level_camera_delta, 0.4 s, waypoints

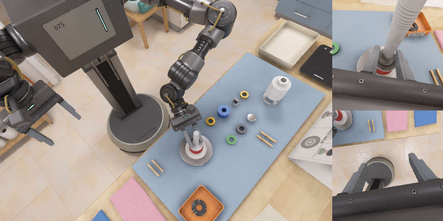R -325 438 192, 20 96 -17, -64 0 -77, 80. L 22 724 231, 36 54 -76, -90 0 -43, 30. Base. Camera 840, -11 88 45, 99 12 0

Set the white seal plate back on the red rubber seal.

R500500500 L499523501500500500494 B500500500
